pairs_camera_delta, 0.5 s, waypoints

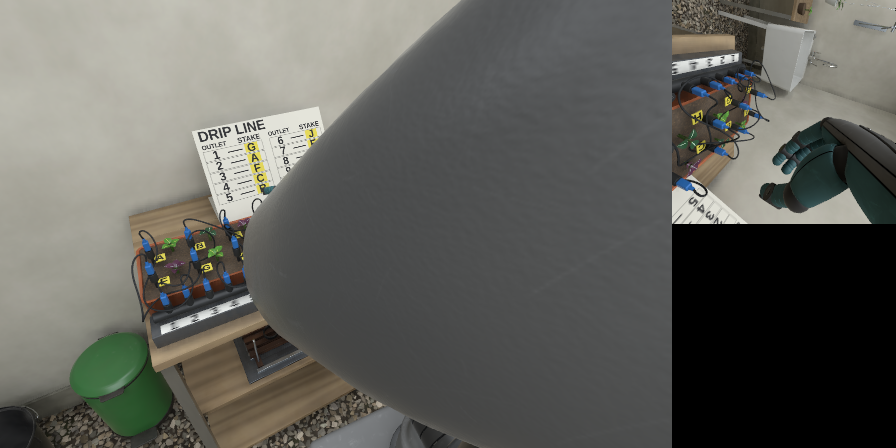R -109 -68 730, -41 -5 91, -88 29 -38, 21, tips 13 22 105, 18 56 105, 3 56 105. Base. Camera 1544, 0 -78 -63

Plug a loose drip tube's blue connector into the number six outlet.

position x=+22 y=+61 z=+44 rotation rx=-20.4 ry=-4.2 rz=-22.1 thumb thumb_x=+0 thumb_y=+0 thumb_z=+0 index index_x=+0 index_y=+0 index_z=+0 middle middle_x=+0 middle_y=+0 middle_z=+0 | base forward=+0 left=+0 turn_left=+0.0
